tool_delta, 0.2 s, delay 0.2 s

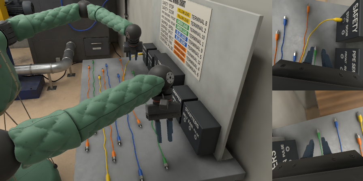R 99 509 542, 8 91 -41, -98 0 -18, 26. L -19 497 1251, -2 90 44, 100 0 6, 26. Base. Camera 600, 0 51 86, 100 0 0

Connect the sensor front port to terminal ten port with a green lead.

R511503546498500504500 L483501511506498488500 B500500500
